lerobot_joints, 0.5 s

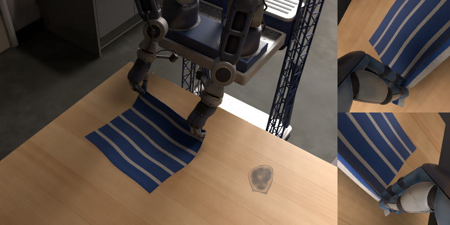R joints 19 35 48 136 -103 38 123, 579 -14 924, -16 2 -99, 98 -14 -17, 0, tips 13 34 106, 18 44 106, 3 42 106, -11 38 102. L joints 31 29 13 128 96 7 -123, 617 236 924, -16 2 -99, -98 14 16, 0, tips 12 -32 105, 19 -43 106, 3 -41 106, -11 -38 102. Torso joints 568. Camera 1390 688 1910, -56 -41 -72, -60 80 1
{"right_j1.pos": 19.4, "right_j2.pos": 34.8, "right_j3.pos": 48.3, "right_j4.pos": 136.0, "right_j5.pos": -103.5, "right_j6.pos": 37.9, "right_j7.pos": 122.7, "right_grip.pos": 0, "right_thumb_x.pos": 12.8, "right_thumb_y.pos": 33.6, "right_thumb_z.pos": 105.9, "right_index_x.pos": 17.6, "right_index_y.pos": 44.0, "right_index_z.pos": 106.0, "right_middle_x.pos": 3.5, "right_middle_y.pos": 42.2, "right_middle_z.pos": 106.3, "right_ring_x.pos": -10.6, "right_ring_y.pos": 38.5, "right_ring_z.pos": 101.7, "left_j1.pos": 31.1, "left_j2.pos": 29.3, "left_j3.pos": 13.2, "left_j4.pos": 127.8, "left_j5.pos": 95.6, "left_j6.pos": 6.9, "left_j7.pos": -123.4, "left_grip.pos": 0, "left_thumb_x.pos": 12.1, "left_thumb_y.pos": -31.7, "left_thumb_z.pos": 105.4, "left_index_x.pos": 18.6, "left_index_y.pos": -42.6, "left_index_z.pos": 105.7, "left_middle_x.pos": 2.9, "left_middle_y.pos": -41.2, "left_middle_z.pos": 105.8, "left_ring_x.pos": -10.7, "left_ring_y.pos": -37.9, "left_ring_z.pos": 102.0, "t1.pos": 567.6}

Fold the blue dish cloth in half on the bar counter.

{"right_j1.pos": 21.0, "right_j2.pos": 34.1, "right_j3.pos": 48.2, "right_j4.pos": 128.5, "right_j5.pos": -87.8, "right_j6.pos": 35.0, "right_j7.pos": 104.2, "right_grip.pos": 0, "right_thumb_x.pos": 13.6, "right_thumb_y.pos": 50.6, "right_thumb_z.pos": 100.1, "right_index_x.pos": 16.6, "right_index_y.pos": 35.9, "right_index_z.pos": 102.5, "right_middle_x.pos": 3.9, "right_middle_y.pos": 35.9, "right_middle_z.pos": 103.1, "right_ring_x.pos": -10.6, "right_ring_y.pos": 38.4, "right_ring_z.pos": 101.7, "left_j1.pos": 13.7, "left_j2.pos": 28.9, "left_j3.pos": -4.7, "left_j4.pos": 120.3, "left_j5.pos": 57.4, "left_j6.pos": 15.1, "left_j7.pos": -79.5, "left_grip.pos": 0, "left_thumb_x.pos": 13.9, "left_thumb_y.pos": -47.7, "left_thumb_z.pos": 99.8, "left_index_x.pos": 17.2, "left_index_y.pos": -33.1, "left_index_z.pos": 101.8, "left_middle_x.pos": 3.3, "left_middle_y.pos": -36.6, "left_middle_z.pos": 103.0, "left_ring_x.pos": -10.6, "left_ring_y.pos": -38.1, "left_ring_z.pos": 101.6, "t1.pos": 567.7}
